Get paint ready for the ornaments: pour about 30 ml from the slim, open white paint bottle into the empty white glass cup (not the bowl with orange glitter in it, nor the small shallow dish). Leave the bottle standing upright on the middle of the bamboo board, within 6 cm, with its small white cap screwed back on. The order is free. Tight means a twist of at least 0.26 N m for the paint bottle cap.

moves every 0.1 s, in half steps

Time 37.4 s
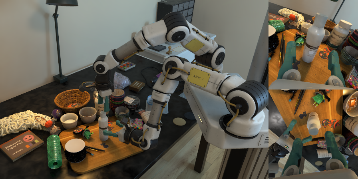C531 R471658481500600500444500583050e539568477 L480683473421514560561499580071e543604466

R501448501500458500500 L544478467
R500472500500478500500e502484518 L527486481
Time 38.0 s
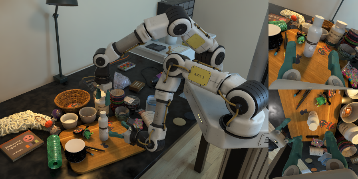C531 R471653481500600500432500573050e540563480 L485680469421514560561499579071e544601467

hold
hold
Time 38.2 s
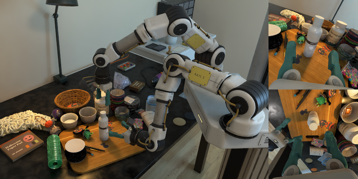C531 R471653481500600500432500573050e540563480 L485680469421514560561499579071e544601467

R503500500
R504500499
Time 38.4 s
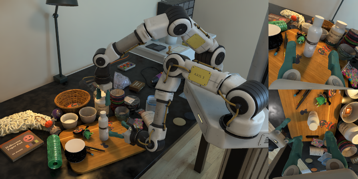C531 R471653481500600500432500573050e540563480 L485680470421514560561499579071e544601467

hold
R503498500
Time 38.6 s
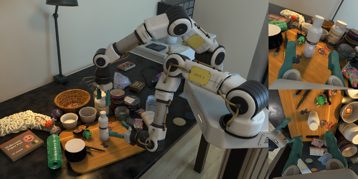C531 R471653481500600500432500573050e541563480 L485680470421514560561499579071e544601467

hold
hold
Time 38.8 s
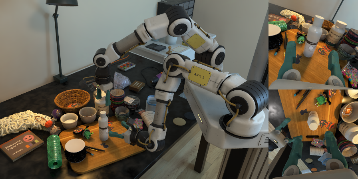C531 R471653482500600500432500573050e540563480 L485680470421514560561499579071e544601467

hold
hold
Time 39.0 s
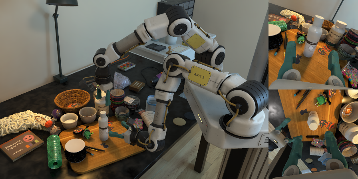C531 R471653482500600500432500573050e540563480 L485680470421514560561499579071e544601467

hold
hold
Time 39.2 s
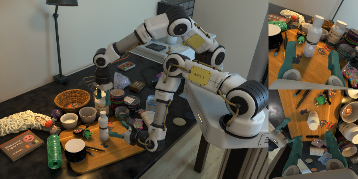C531 R471653482500600500432500573050e540563480 L485680470421514560561499579071e544601467

hold
hold
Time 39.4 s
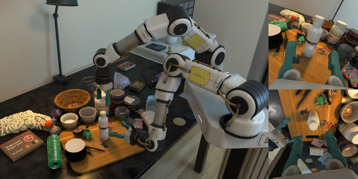C531 R471653482500600500432500573050e540563480 L485680470421514560561499579071e544601467

hold
hold
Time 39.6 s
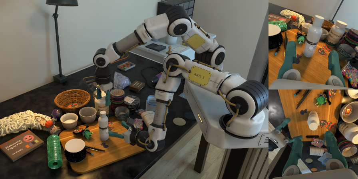C531 R471653482500600500432500573050e540563480 L485680470421514560561499579071e544601467

hold
hold
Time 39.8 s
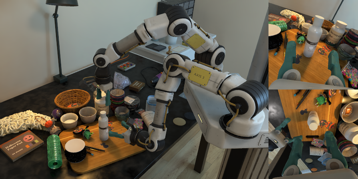C531 R471653482500600500432500573050e540563480 L485680470421514560561499579071e544601467

hold
hold
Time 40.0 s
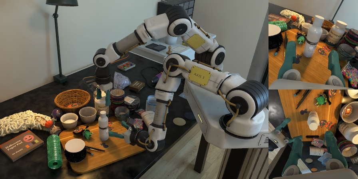C531 R471653482500600500432500573050e540563480 L485680470421514560561499579071e544601467

done
